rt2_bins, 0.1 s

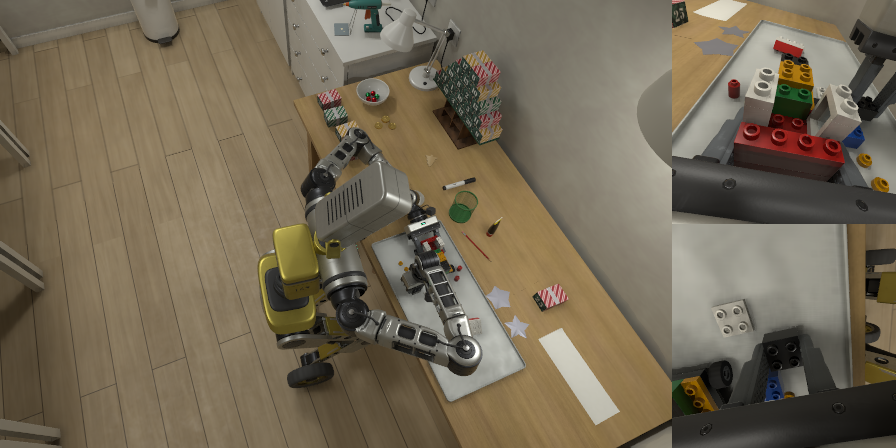R 303 -111 30, 0 0 -100, -99 -16 0, 31. L 401 -10 41, 14 -94 -31, -99 -15 0, 64. Base. Camera -115 -569 1454, 14 46 -88, 97 -24 2

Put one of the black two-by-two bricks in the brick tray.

0 128 128 127 128 128 128 255 128 128 128 128 128 128 131 128 128 128
